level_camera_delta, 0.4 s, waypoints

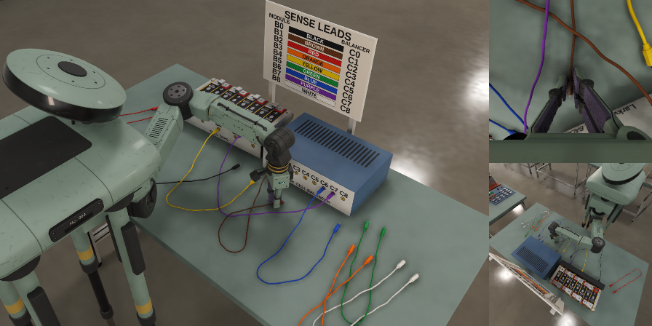R 102 1119 1071, 0 100 0, -23 0 97, 10. Base. Camera 1138, 0 67 75, 100 0 0

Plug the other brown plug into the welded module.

R472445501500499499490 B500500500
